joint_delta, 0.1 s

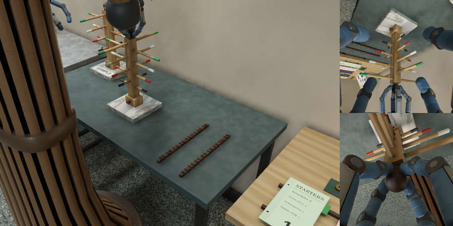R joints 26 6 -62 103 6 -105 -155, 479 15 1163, 0 0 -100, -97 -23 0, 25, tips 0 -21 176, 21 0 176, 0 23 177, -23 0 177. L joints -49 -54 42 120 64 -58 -109, 333 324 1166, 24 -49 -84, 37 84 -39, 120, tips 0 70 179, 70 0 179, 0 -70 179, -69 0 179. Torso joints 842. Camera -573 -856 1657, 70 44 -56, 53 -84 1

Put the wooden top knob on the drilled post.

R488490519502490506631485t499506496i492500496m500492496r511499495 L500500500500500500500499i499500500m500500500r500500500
